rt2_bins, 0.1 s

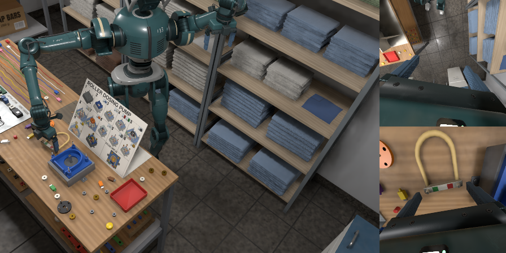R 327 -554 903, 0 0 -100, 82 58 -1, 110. L 397 232 1390, 0 0 -100, 0 100 0, 110. Base. Camera 1496 -473 2206, -60 35 -72, 38 92 12

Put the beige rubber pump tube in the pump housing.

0 128 128 123 128 128 128 0 128 128 128 128 128 128 0 128 128 128
